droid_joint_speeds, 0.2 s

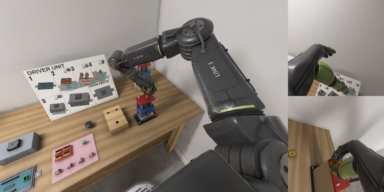R joints 112 24 -128 81 -71 110 -9, 468 -263 176, -7 -11 -99, -57 -82 13, 16, tips 15 32 123, 24 63 125, 6 63 125, -10 42 56, -22 42 51. L joints 104 56 -33 127 66 -93 106, 400 195 607, 65 -64 -41, -76 -54 -37, 96, tips 15 12 123, 21 -106 124, 4 -106 125, -13 -107 122, -28 -104 102. Torso joints 472. Base. Head -29 45. Camera 96 -37 583, 62 -34 -71, -48 -88 0

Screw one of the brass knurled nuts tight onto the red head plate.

[-0.26, 0.01, 0.00, -1.06, 1.14, 0.26, 1.26, 0.99, 0.000, 0.000, 0.000, 0.000, 0.000, 0.000, 0.000, 0.000, 0.000, 0.000, 0.000, 0.000, 0.000, 0.000, 0.000, 0.02, 0.00, 0.01, -0.01, 0.01, -0.01, -0.01, 0.00, 0.000, 0.000, 0.000, 0.000, 0.000, 0.000, 0.000, 0.000, 0.000, 0.000, 0.000, 0.000, 0.000, 0.000, 0.000, -0.005, 0.000, 0.000, 0.00, 0.00, 0.00]
